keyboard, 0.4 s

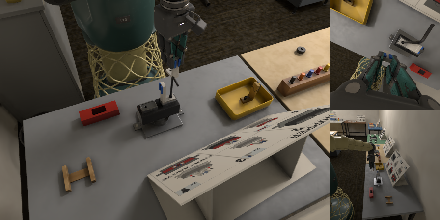R 22 426 484, 0 100 0, -83 0 -55, 19. Camera 601, 0 81 58, 100 0 0

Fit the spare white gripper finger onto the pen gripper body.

> a25 r2 s5 q15 x19
